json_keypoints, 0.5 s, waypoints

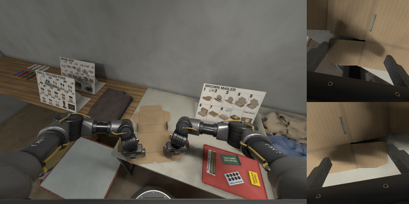R 390 -131 836, 0 2 -100, 7 -100 -2, 108. L 370 117 836, 0 -2 -100, 8 -100 2, 108. Base. Head 0 48. Camera 128 0 1618, 67 0 -74, 0 -100 0
{"right": {"points": [389.8, -133.6, 955.9, 384.9, -67.2, 837.2, 394.4, -195.0, 834.6]}, "left": {"points": [370.2, 119.8, 955.9, 375.3, 53.3, 837.4, 365.3, 181.1, 834.6]}, "base": [0.0, 0.0, 0.000], "head": [0.000, 0.837]}

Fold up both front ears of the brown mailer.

{"right": {"points": [390.1, -130.0, 989.9, 383.8, -44.8, 884.9, 392.8, -166.9, 859.8]}, "left": {"points": [370.0, 116.1, 989.0, 376.5, 30.7, 884.3, 367.0, 152.6, 858.8]}}
